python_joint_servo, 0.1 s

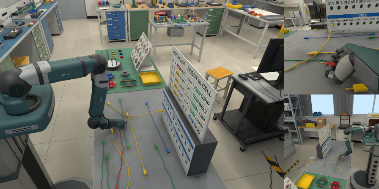R joints -19 86 111 -71 58, 484 183 1, 27 63 -73, 92 -40 -1, 1, tips 18 34 106, 21 57 108, 6 44 67. Torso joints 822. Base. Camera 354 -718 889, 24 78 -58, 96 -29 1
arm.servo_j([-0.329, 1.496, 1.942, -1.244, 1.009])
arm.gripper.move(0.001)
arm.move_thumb(0.018, 0.034, 0.106)
arm.move_index(0.021, 0.057, 0.108)
arm.move_middle(0.006, 0.044, 0.067)
torso.move(0.822)
base.move(0.000, 0.000, 0.000)

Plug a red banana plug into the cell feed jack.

arm.servo_j([-0.332, 1.435, 2.015, -1.273, 1.098])
arm.gripper.move(0.000)
arm.move_thumb(0.019, 0.045, 0.101)
arm.move_index(0.021, 0.046, 0.102)
arm.move_middle(0.006, 0.044, 0.064)
